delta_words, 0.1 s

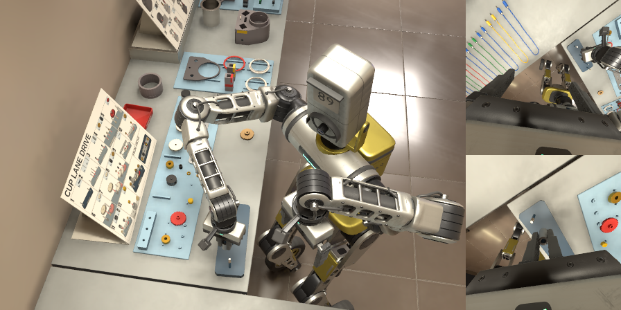R -35 1356 663, 0 100 0, -91 0 41, 16. L 142 1008 501, 0 100 0, -52 0 85, 110. Base. Camera 1482, -1 81 59, 100 1 0

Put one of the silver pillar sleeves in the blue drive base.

R right 10 down 8 near 24 ccw 3 close 16 L right 0 B500500500
